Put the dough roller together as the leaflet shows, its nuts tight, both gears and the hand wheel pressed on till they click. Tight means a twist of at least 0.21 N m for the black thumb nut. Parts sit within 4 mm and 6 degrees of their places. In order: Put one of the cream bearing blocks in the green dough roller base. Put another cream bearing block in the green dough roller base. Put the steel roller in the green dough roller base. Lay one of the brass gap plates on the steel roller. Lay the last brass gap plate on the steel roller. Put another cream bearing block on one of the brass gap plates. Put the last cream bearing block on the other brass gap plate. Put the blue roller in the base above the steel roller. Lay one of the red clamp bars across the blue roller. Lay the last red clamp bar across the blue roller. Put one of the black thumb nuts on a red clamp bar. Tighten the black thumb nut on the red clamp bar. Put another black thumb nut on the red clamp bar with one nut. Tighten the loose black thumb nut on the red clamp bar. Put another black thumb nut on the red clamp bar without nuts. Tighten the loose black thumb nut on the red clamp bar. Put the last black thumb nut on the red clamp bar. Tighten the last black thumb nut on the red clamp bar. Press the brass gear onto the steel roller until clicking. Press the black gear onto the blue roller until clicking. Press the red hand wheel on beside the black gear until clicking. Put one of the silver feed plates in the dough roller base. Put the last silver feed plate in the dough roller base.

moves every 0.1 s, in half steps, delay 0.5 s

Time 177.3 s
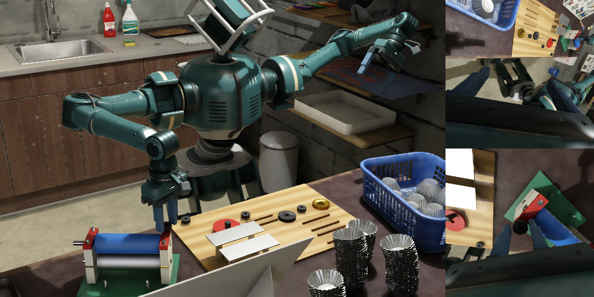C525 R466678524500600500448500414034e407621570 L617628655450579465427439468110e610616733

R500502500500388500500e500500500
R500502500500386500500
R500498500500386500500
R500500500500386500500
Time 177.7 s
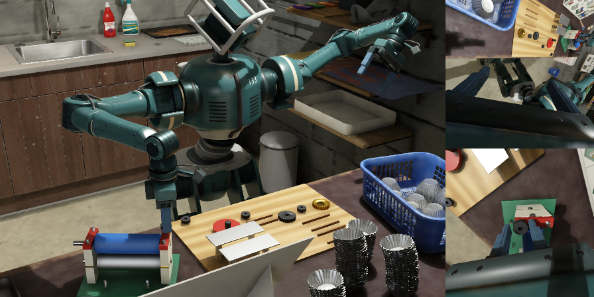C525 R466678524500600500530500404034e407622570 L617627655450579465427439468110e610616733

R500500498500386500500e500500500
R500500500500388500500
R500500500500394500500
R498502500500432500500
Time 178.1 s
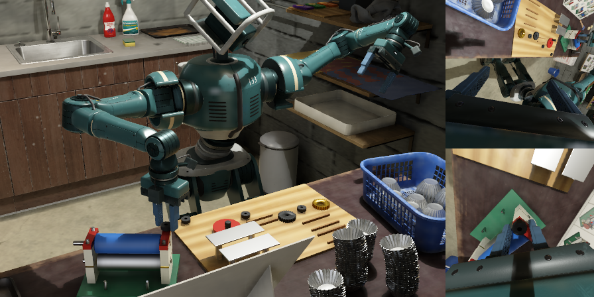C525 R466679524500600500591500459034e407623570 L617628655450579465427439468110e610616733

R500500500500476500500
hold
hold
R500500500500500500466
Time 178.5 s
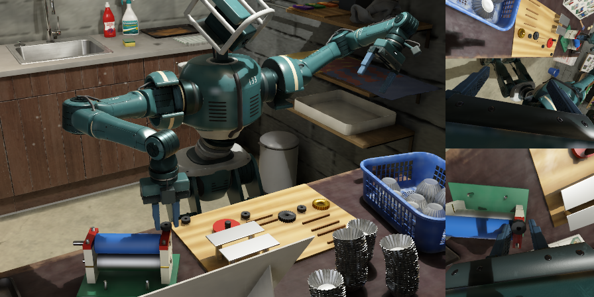C525 R466678524500600500592500540034e407623570 L617628655450579465427439468110e610616733

hold
hold
hold
R502500502500508500500
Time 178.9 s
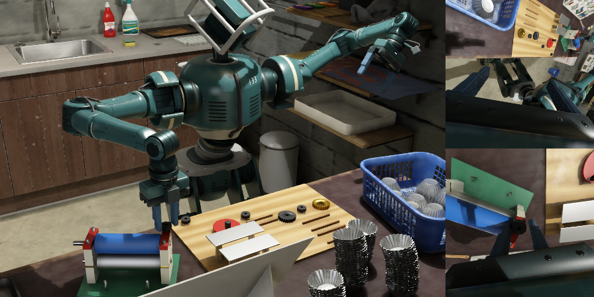C525 R466678524500600500582500558034e407624570 L617628655450579465427439468110e610616733

R502500502500546500500
R502500502500590500500e500492502
R502500502500612500500
R502500502500616500500
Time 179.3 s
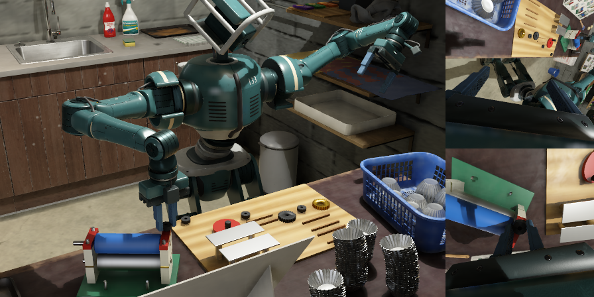C525 R465678524500600500582500558025e407624570 L617627655450579465427439468110e610616733

R502500502500614500500
R502500502500614498500e498494502
R502500502500616498500
R502500502500614500500
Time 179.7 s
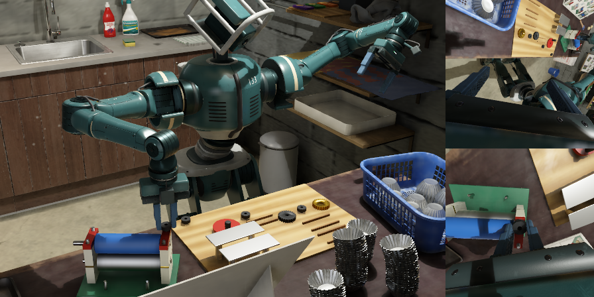C525 R465678524500600500598500518025e407623570 L617628655450579465427439468110e610616733

R502500502500614498500
R502500502500616498500e498494502
R502500502500616498500
R502500502500616498500
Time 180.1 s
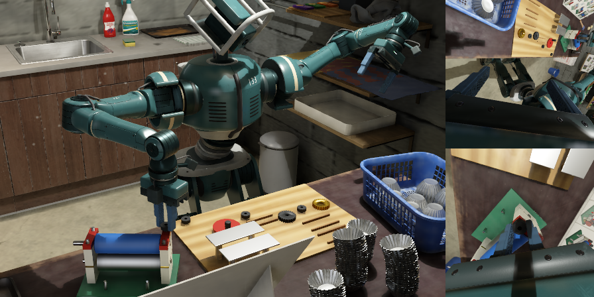C525 R465679524499600500572500430025e407622570 L617628655450579465427439467110e610616733

R502500502500616500500
R502500502500614500500e500492502
R502500502500614500500
R502500502500616500500
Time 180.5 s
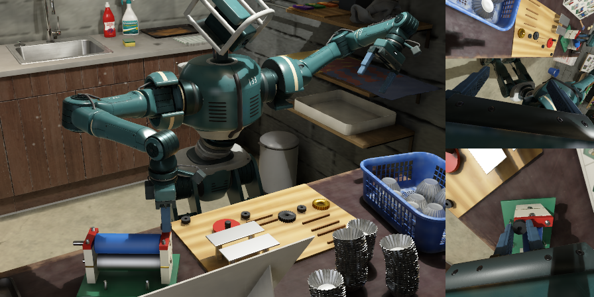C525 R465679524500600500506500400025e407622570 L617628655450579465427439467110e610616733

R502500502500614500500
R502500502500614500500e500492502
R502500502500614500500
R502500502500614500500
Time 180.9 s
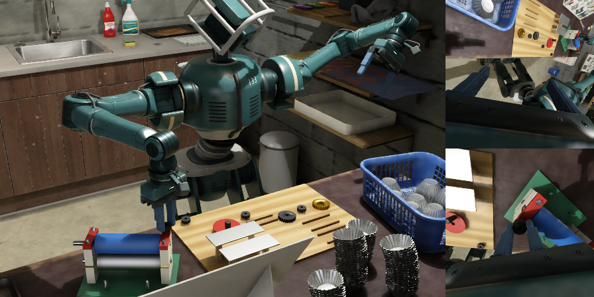C525 R466679524500600500429500430025e408621570 L617628655450579465427439468110e610616733

R502500502500616498500
R502500502500616498500e500492502
R502500502500616500500
R502500502500614500500
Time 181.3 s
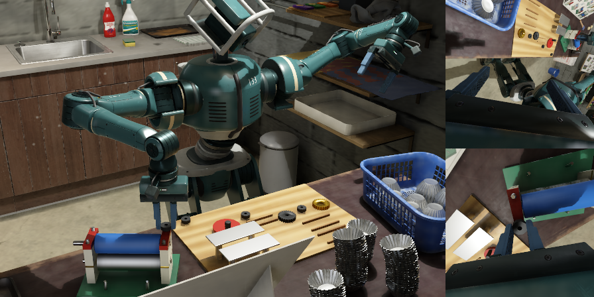C525 R466679524500600500401499516025e408620571 L617628655450579465427439467110e610616733

R502500502500614500500
R502500502500608500500
R502500502500568500500e500492502
R502500502500526500500
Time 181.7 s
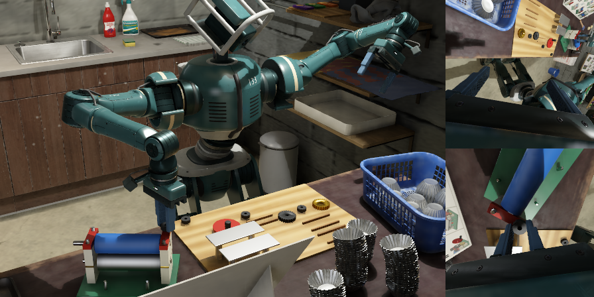C525 R466679524500600500439500579025e408619571 L617628655450579465427439468110e610616733

hold
hold
R502500502500498500515
R502500502500498500509
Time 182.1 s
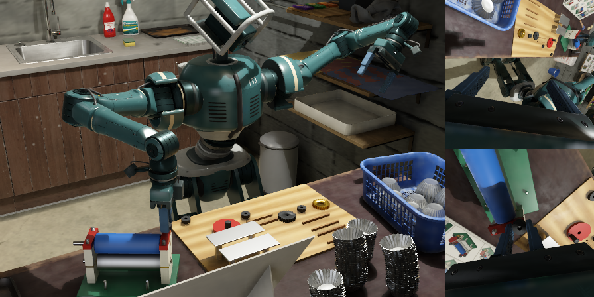C525 R466679524500600500512500599025e408618571 L617627655450579465427439467110e610616733

hold
hold
R498500500500492500500
R500500500500454500500
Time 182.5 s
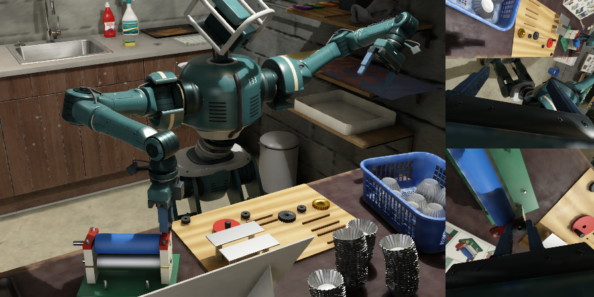C525 R466679524500600500517500598025e408617571 L617628655450579465427439468110e610616733

R500500500500412500500
R500500498500390500500
R500500498500386500500e498502500
R500500500500386500500
